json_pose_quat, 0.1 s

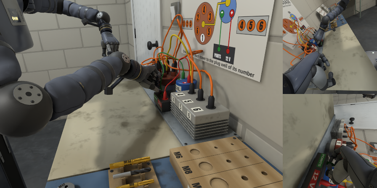R 575 -78 60, 74 -17 -65, 23 97 0, 0, tips 17 36 107, 18 57 109, 6 44 63, -10 41 57, -22 41 52. L 394 242 142, -16 -6 -98, -34 94 0, 11, tips 17 -29 106, 18 -65 107, 7 -44 74, -10 -40 66, -22 -39 59. Base. Camera 372 -721 321, 18 91 -37, 98 -21 -6
{"right": {"position": [0.575, -0.078, 0.060], "rotation": [0.415, 0.103, 0.903, -0.047], "gripper": 0.000, "thumb": [0.017, 0.036, 0.107], "index": [0.018, 0.057, 0.109], "middle": [0.006, 0.044, 0.063], "ring": [-0.010, 0.041, 0.057], "little": [-0.022, 0.041, 0.052]}, "left": {"position": [0.394, 0.242, 0.142], "rotation": [0.087, 0.171, -0.981, 0.017], "gripper": 0.011, "thumb": [0.017, -0.029, 0.106], "index": [0.018, -0.065, 0.107], "middle": [0.007, -0.044, 0.074], "ring": [-0.010, -0.040, 0.066], "little": [-0.022, -0.039, 0.059]}, "base": [0.000, 0.000, 0.000]}

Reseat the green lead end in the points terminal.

{"right": {"position": [0.575, -0.079, 0.065], "rotation": [0.416, 0.104, 0.902, -0.047], "gripper": 0.001, "thumb": [0.021, 0.059, 0.091], "index": [0.024, 0.033, 0.091], "little": [-0.021, 0.042, 0.051]}, "left": {"index": [0.017, -0.065, 0.107], "middle": [0.007, -0.044, 0.073], "little": [-0.021, -0.039, 0.059]}}
